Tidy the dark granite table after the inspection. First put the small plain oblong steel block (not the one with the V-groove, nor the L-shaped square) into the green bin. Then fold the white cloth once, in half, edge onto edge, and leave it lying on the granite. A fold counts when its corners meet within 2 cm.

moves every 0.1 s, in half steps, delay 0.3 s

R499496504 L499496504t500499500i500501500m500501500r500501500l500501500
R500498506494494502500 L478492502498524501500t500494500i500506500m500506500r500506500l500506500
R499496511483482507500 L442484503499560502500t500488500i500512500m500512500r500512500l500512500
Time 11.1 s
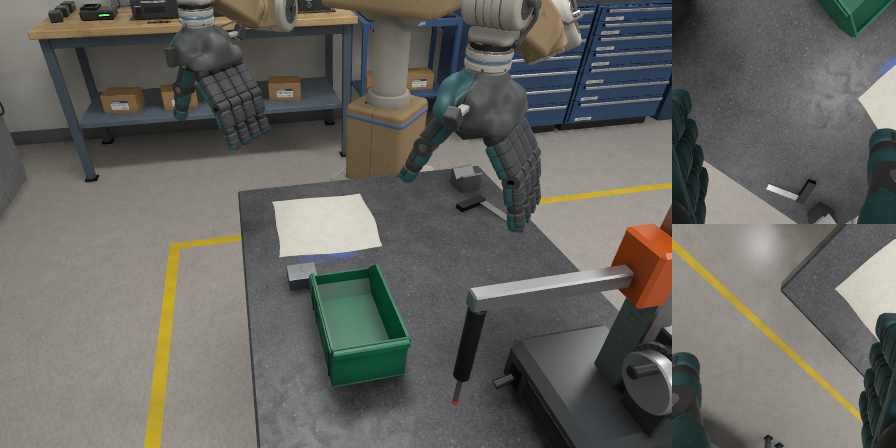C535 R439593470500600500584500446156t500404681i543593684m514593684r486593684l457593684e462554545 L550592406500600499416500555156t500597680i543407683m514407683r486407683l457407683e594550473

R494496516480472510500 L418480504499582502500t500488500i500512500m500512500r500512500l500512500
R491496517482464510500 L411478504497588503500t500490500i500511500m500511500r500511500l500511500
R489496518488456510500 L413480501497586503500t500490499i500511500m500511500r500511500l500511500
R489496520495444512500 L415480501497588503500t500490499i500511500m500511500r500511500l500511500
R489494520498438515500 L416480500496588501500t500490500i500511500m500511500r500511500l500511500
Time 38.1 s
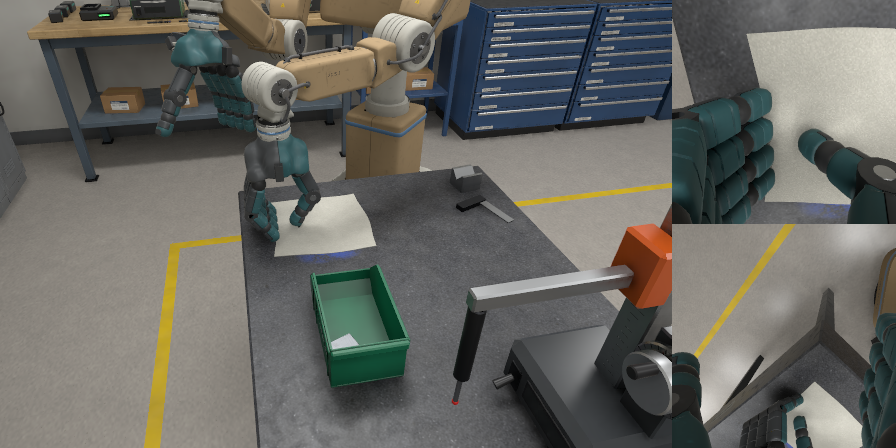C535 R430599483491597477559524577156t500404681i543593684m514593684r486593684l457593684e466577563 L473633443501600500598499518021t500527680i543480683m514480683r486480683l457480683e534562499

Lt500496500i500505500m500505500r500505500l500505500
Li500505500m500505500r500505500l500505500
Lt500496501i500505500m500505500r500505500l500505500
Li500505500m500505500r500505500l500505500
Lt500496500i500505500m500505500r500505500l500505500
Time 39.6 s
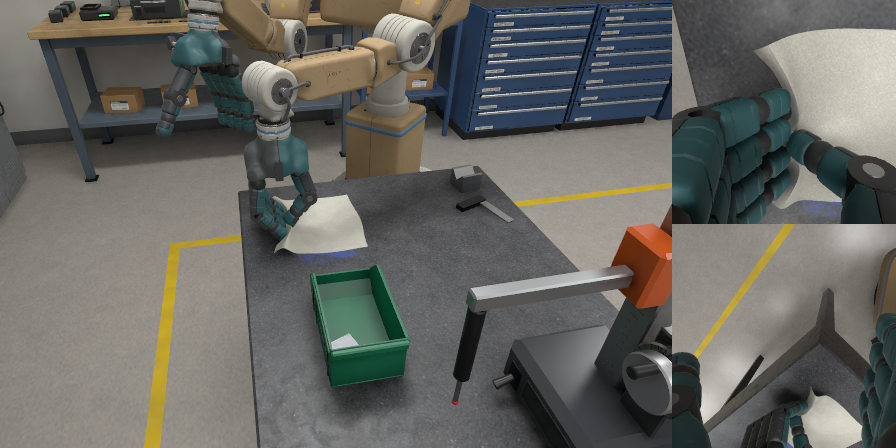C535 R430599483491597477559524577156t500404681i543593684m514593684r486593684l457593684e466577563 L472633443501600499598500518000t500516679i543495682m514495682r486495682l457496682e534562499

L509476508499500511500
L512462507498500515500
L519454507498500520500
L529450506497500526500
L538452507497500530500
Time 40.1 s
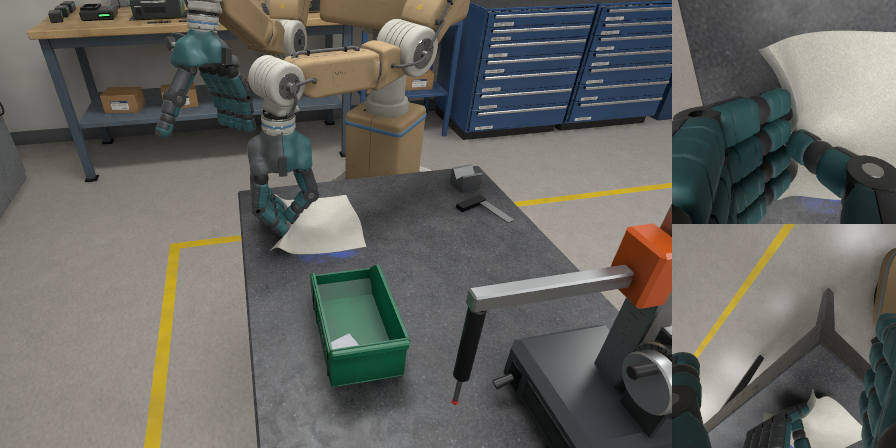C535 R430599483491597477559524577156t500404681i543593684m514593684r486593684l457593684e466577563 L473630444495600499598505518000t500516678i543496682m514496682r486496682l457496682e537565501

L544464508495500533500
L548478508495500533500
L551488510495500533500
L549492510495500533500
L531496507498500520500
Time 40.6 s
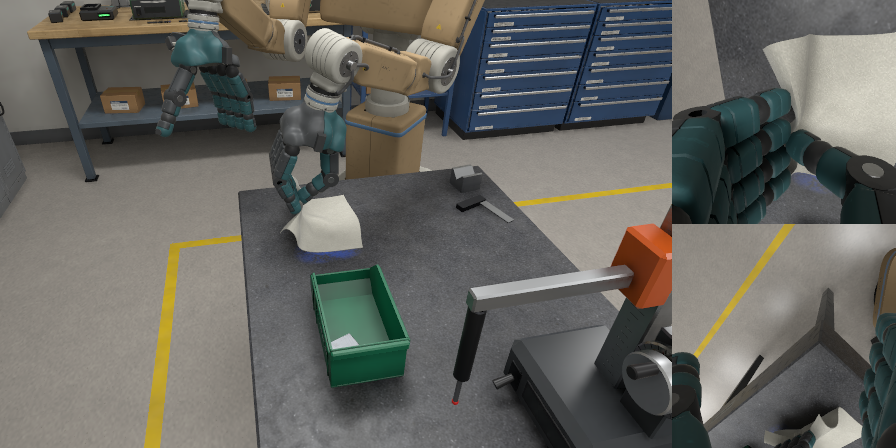C535 R430599483491597477559524577156t500404681i543593684m514593684r486593684l457593684e466577564 L483618446466594494592534517000t500516678i543496682m514496682r486496682l457496682e556580512

L512496505500500506500
hold
hold
L501498502
hold
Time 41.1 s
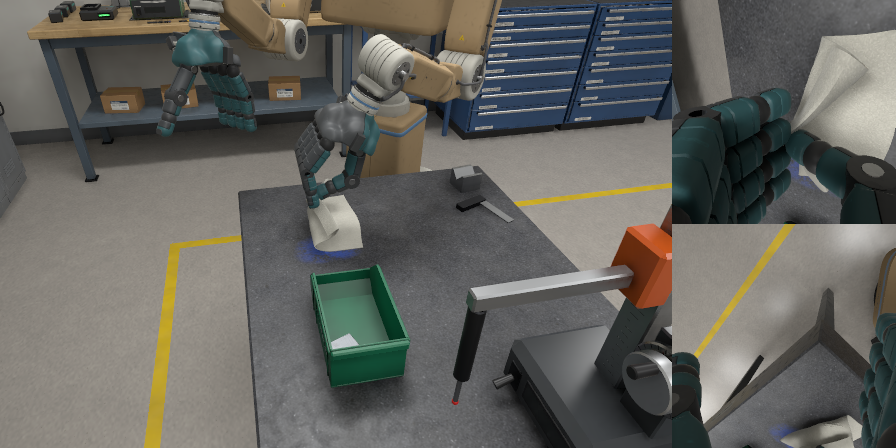C535 R430599483491597477559524577156t500404681i543593684m514593684r486593684l457593684e466577563 L489617447452588492586548516000t500515678i543496682m514496682r486496682l457496682e569584516

hold
hold
hold
hold
hold
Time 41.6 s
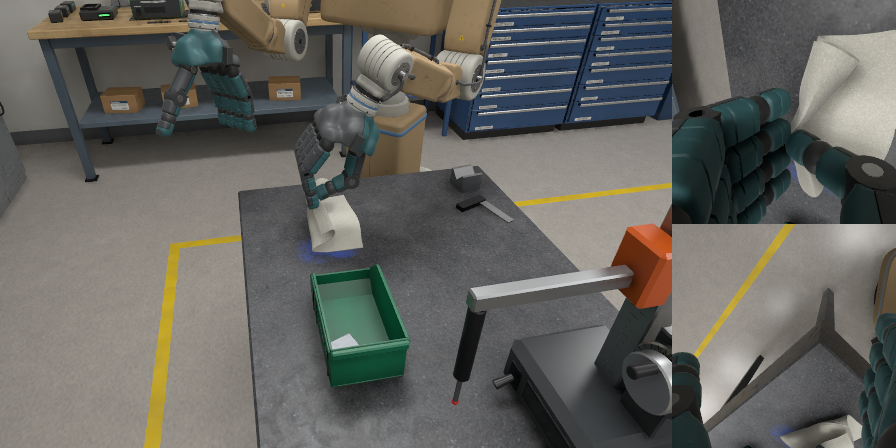C535 R430599483491597477559524577156t500404681i543593684m514593684r486593684l457593684e466577563 L489618447453588492586548516000t500515678i543496682m514496682r486496682l457496682e569584516

hold
hold
hold
hold
hold
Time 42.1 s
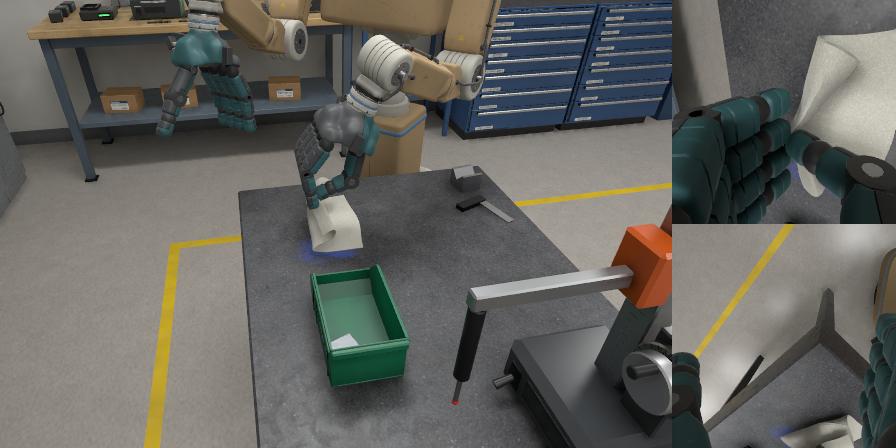C535 R430599483491597477559524577156t500404681i543593684m514593684r486593684l457593684e466577563 L489618447453588492586548516000t500515678i543496682m514496682r486496683l457496682e569584516

hold
hold
hold
hold
hold
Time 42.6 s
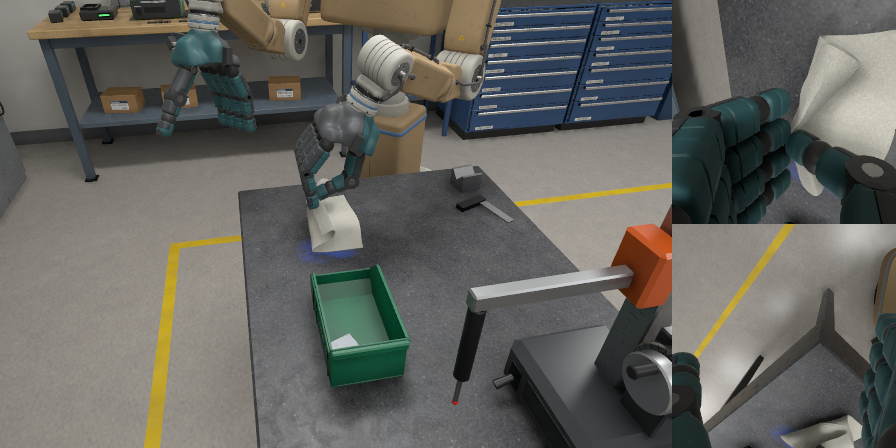C535 R430599483491597477559524577156t500404681i543593684m514593684r486593684l457593684e466577563 L489618447453588492586548516000t500515678i543496683m514496683r486496683l457496682e569584516

hold
L496506507500492500500
L491514511500484500500
L488518514498480501500
L489516512498480501500
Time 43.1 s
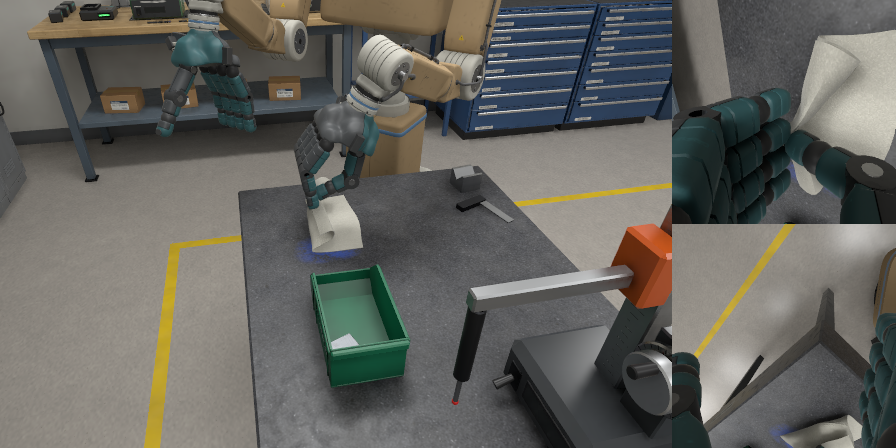C535 R430599483491597477559524577156t500404681i543593684m514593684r486593684l457593684e466577563 L489618447453588491586548517000t500515678i543496683m514496683r486495683l457496683e569584516

L494510508500488500500
hold
hold
hold
hold
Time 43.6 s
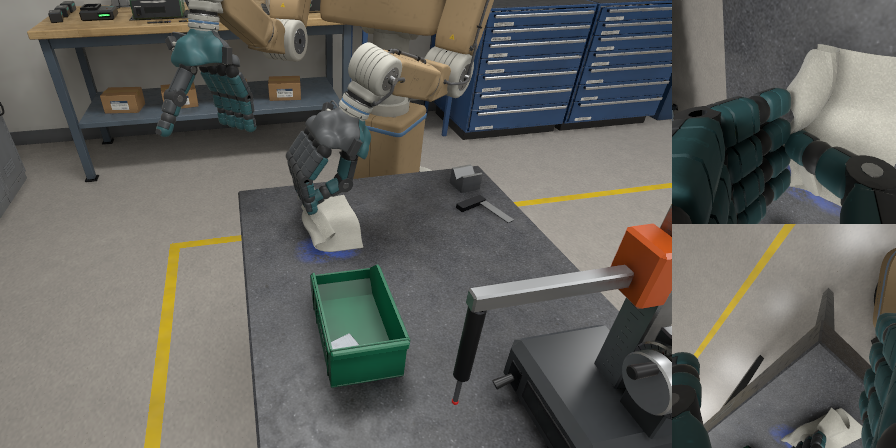C535 R430599483491597477559524577156t500404681i543593684m514593684r486593684l457593684e466577563 L487622449454588485583548529000t500515678i543496683m514495683r486495683l457496683e564585525

hold
L501496504
hold
hold
hold
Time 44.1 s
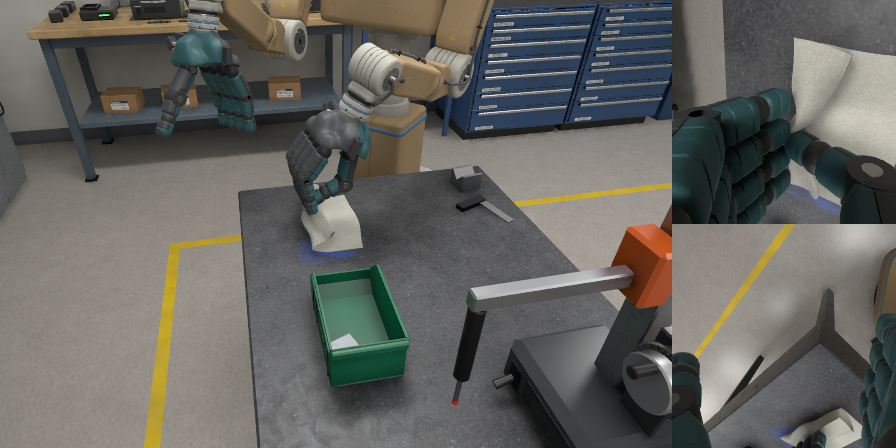C535 R430599483491597477559524577156t500404681i543593684m514593684r486593684l457593684e466577563 L487622449454588485583548529000t500515678i543495683m514495683r486495683l457496683e564585525

hold
hold
hold
hold
hold
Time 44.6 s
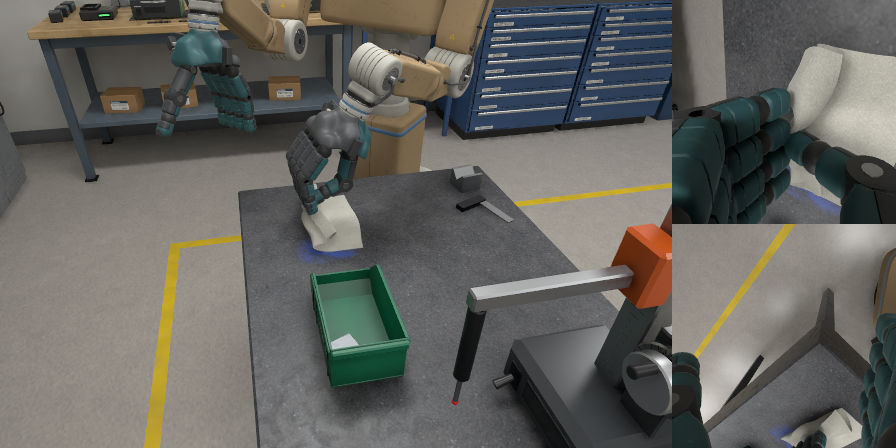C535 R430599483491597477559524577156t500404681i543593684m514593684r486593684l457593684e466577563 L487622449454588485583548529000t500514678i543495683m514495683r486495683l457495683e564585525

hold
hold
hold
hold
L516502504497500505500
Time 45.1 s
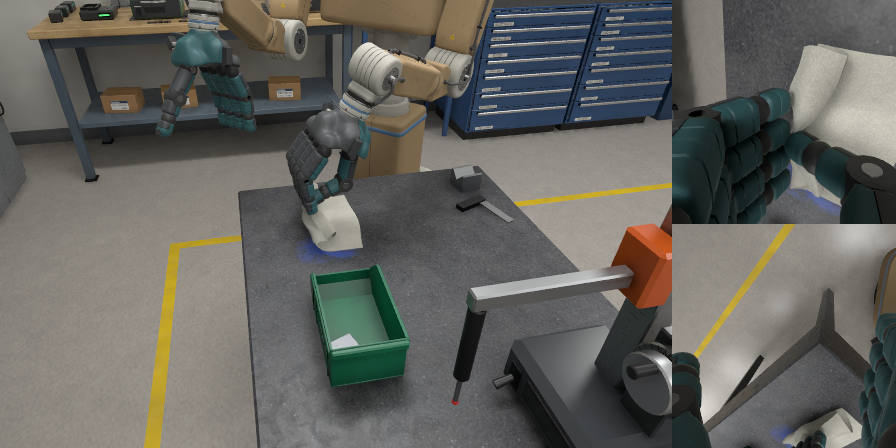C535 R430599483491597477559524577156t500404681i543593684m514593684r486593684l457593684e466577563 L487622449454588485583548529000t500514678i543495683m514495683r486495683l457495683e564585525

L529508506497498509500
L533512507497500511500
L529512506497500509500
L526514505497500509500
L522516504497500509500
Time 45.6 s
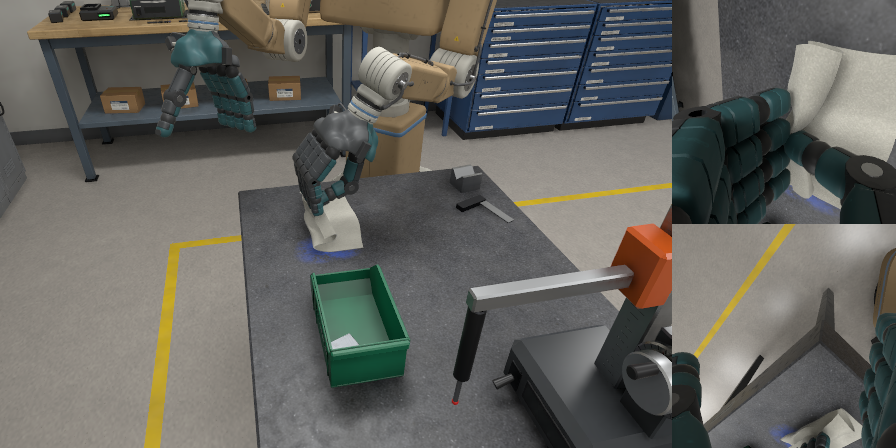C535 R430599483491597477559524577156t500404681i543593684m514593684r486593684l457593684e466577563 L491624450450585483580553528000t500514678i543495683m514495683r486495683l457495683e571587528

L520516504496500507500
L518514505498500507500
L512508505
hold
hold
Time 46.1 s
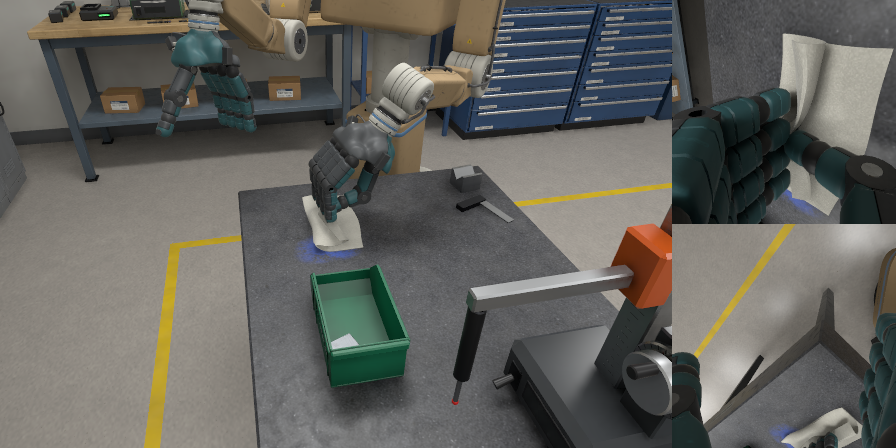C535 R430599483491597477559524577156t500404681i543593684m514593684r486593684l457593684e466577563 L497628450444581480576559526000t500514678i543495683m514495683r486495683l457495683e578588531

hold
hold
hold
L499496502
L497498503
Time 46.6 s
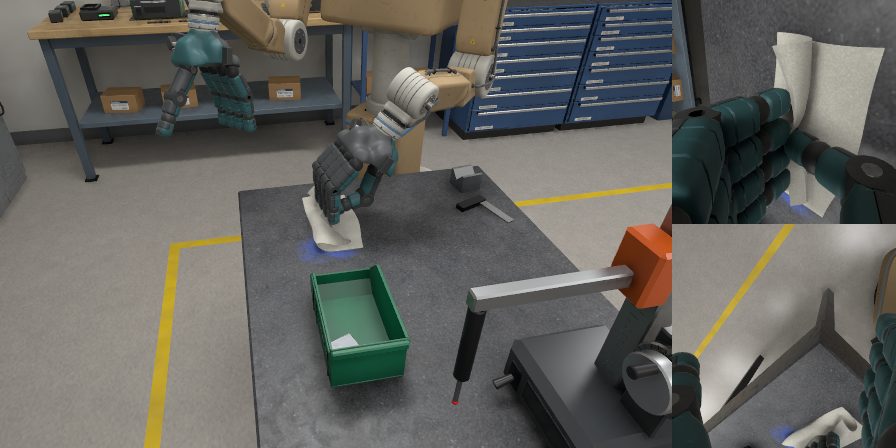C535 R430599483491597477559524577156t500404681i543593684m514593684r486593684l457593684e466577563 L498629450443580481575560527000t500514678i543495683m514495683r486495683l457495683e580589532

hold
hold
L501496502
hold
L501494502t500490495i500501498m500501498r500501498l500501498
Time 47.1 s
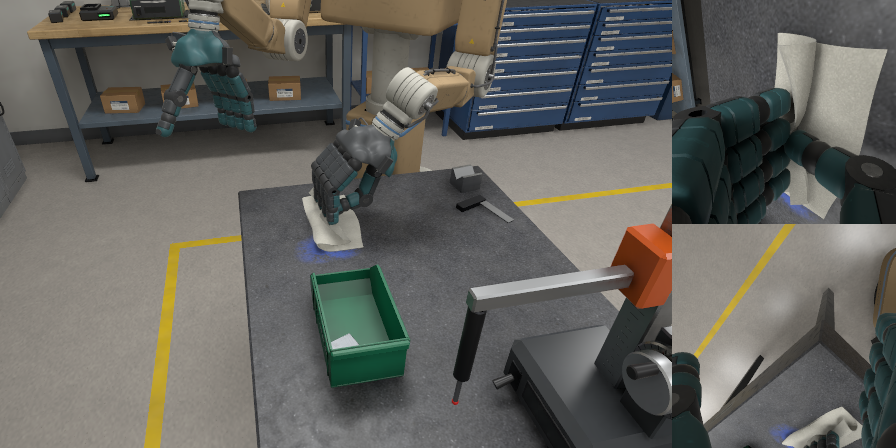C535 R430599483491597477559524577156t500404681i543593684m514593684r486593684l457593684e466577563 L497629450443580481575560527000t500514678i543495683m514495683r486495683l457495683e580589532

Lt500505500i500488500m500493499r500493499l500487500
L501494502t500515503i500482501m500477502r500477502l500482501
Lt500518504i500485501m500480501r500480501l500485501
Lt500515503i500486501m500485501l500486501
Lm500493500
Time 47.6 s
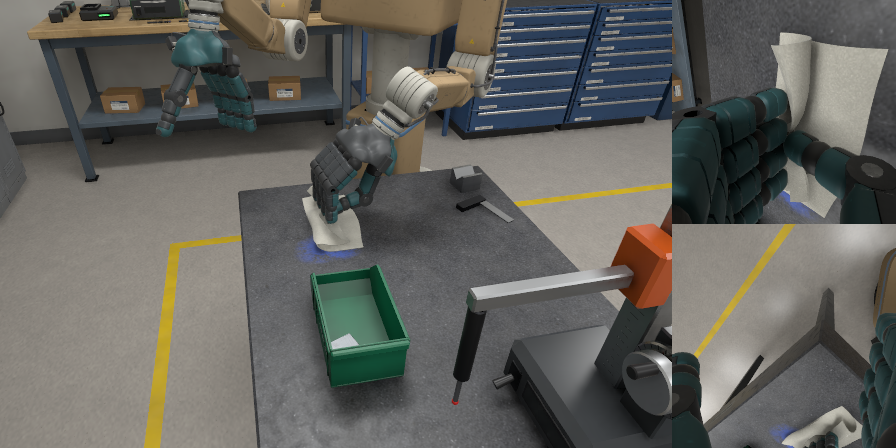C535 R430599483491597477559524577156t500404681i543593684m514593684r486593684l457593684e466577563 L497629450443580481575560527000t500514677i543490682m514490682r486490682l457490682e580589532

Lt500504500
hold
hold
hold
hold
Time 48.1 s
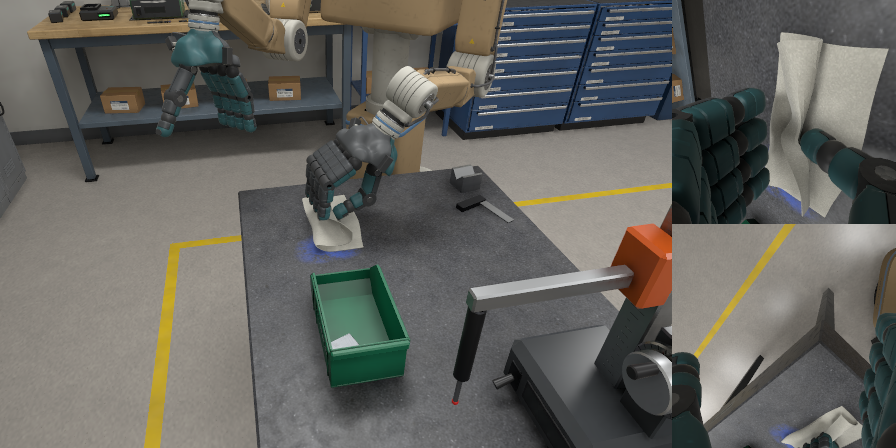C535 R430599483491597477559524577156t500404681i543593684m514593684r486593684l457593684e466577563 L497629450443580481575560526031t500530680i543473684m514473684r486473684l457473684e580589532

hold
hold
L500494506507496489500t500506500i500494500m500494500r500494500l500494500
L499492511515492479500t500511500i500489500m500489500r500489500l500489500
L495490512517488474500t500513500i500487500m500487500r500487500l500487500
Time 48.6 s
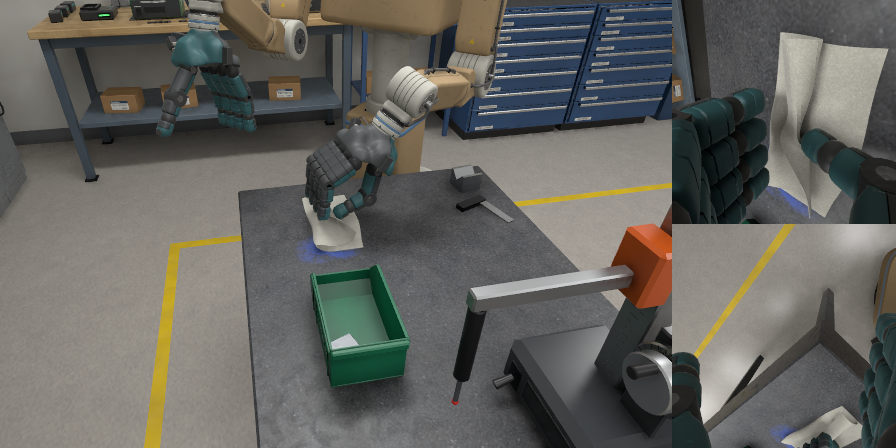C535 R430599483491597477559524577156t500404681i543593684m514593684r486593684l457593684e466577563 L497629450443580481575560526032t500530680i543473684m514473684r486473684l457473684e580589532

L497490511517488474500
L497490511517488474500t500507500
L497492509517488472500
L495494510515488473500
L496496507515490473500
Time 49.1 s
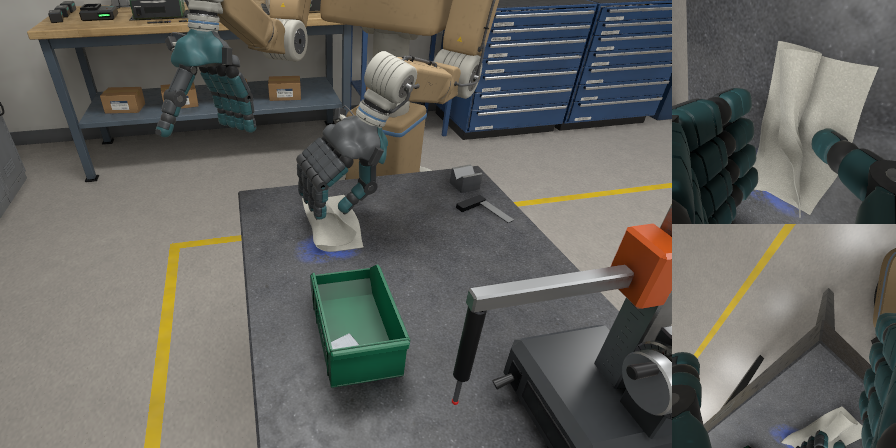C535 R430599483491597477559524577156t500404681i543593684m514593684r486593684l457593684e466577563 L497628452461591488582541540056t500541680i543460684m514460684r486460684l457460684e570587528

L494498508515490475500
L493500506515488473500
L493504506515488473500
L493504506513490473500
L493504506513490473500
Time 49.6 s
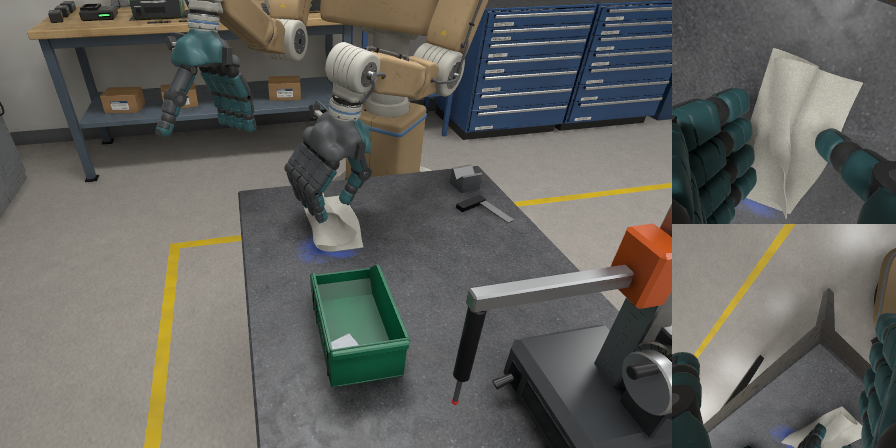C535 R430599483490597477559524577156t500404681i543593684m514593684r486593684l457593684e466577563 L496628454489599500583509555059t500544680i543459684m514459684r486459684l457459684e555581517

L493502506512490476500
L497500505506494486500
L501498504501498496500
L503496503
hold
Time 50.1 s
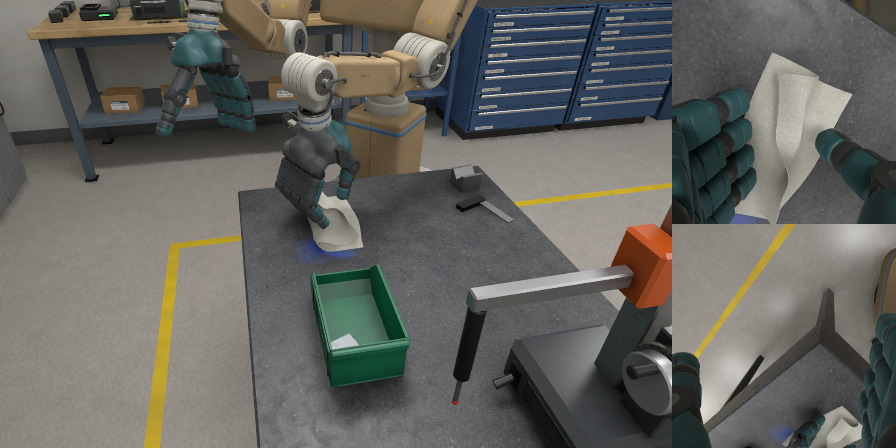C535 R430599483491597477559524577156t500404681i543593684m514593684r486593684l457593684e466577563 L494630455510599511577485562059t500544680i543459684m514459684r486459684l457459684e546574509

hold
hold
hold
L504496501
L504496501
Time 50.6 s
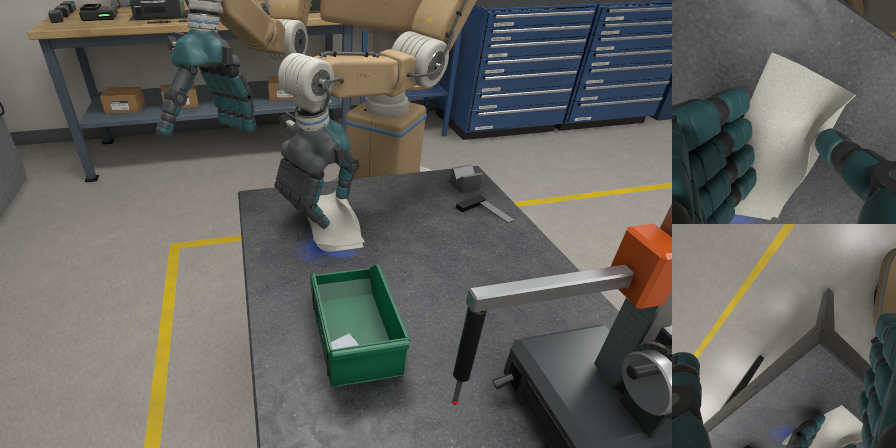C535 R430599483491597477559524577156t500404681i543593684m514593684r486593684l457593684e466577564 L494630456511599511577485562059t500544680i543459684m514459684r486459684l457459684e545573508

L502498501
hold
hold
hold
hold
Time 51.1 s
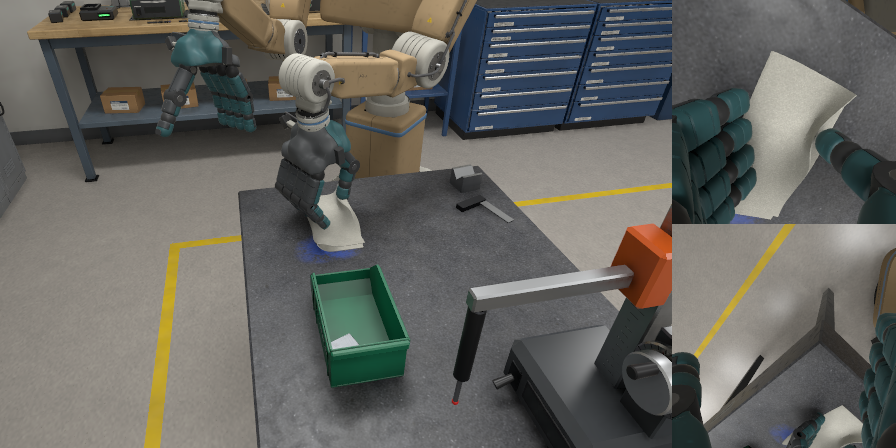C535 R430599483491597477559524577156t500404681i543593684m514593684r486593684l457593684e466577563 L494630455511599511577485562059t500544680i543459684m514459684r486459684l457459684e545574508

L509482503496502507500t500506500i500495500m500495500r500495500l500495500
L518466505490504516500t500511500i500489500m500489500r500489500l500489500
L523460508487504519500t500516500i500484500m500484500r500484500l500484500
L527462507487504519500t500517500i500484500m500484500r500484500l500484500
L539458503485508519500
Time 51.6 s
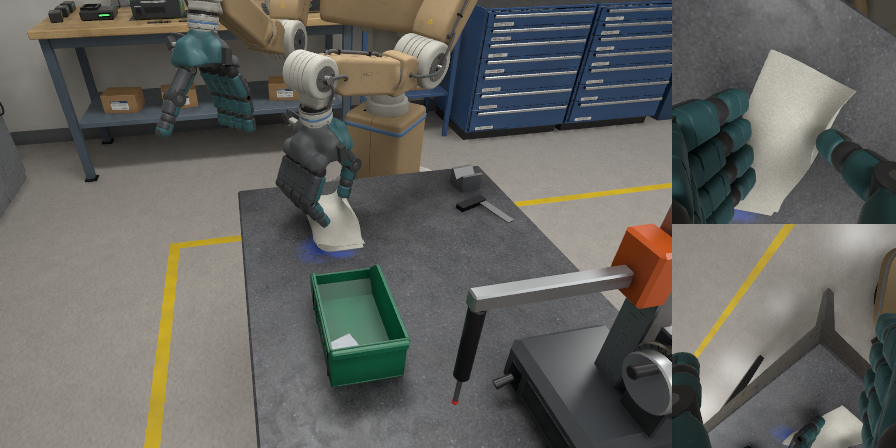C535 R430599483491597477559524577156t500404681i543593684m514593684r486593684l457593684e466577563 L495628455507599509578489562063t500546680i543457684m514457684r486457684l457457684e546574509

L549452498482510522500
L559446495482510522500
L565444495484512522500
L567442494487514519500
L567442494489514518500
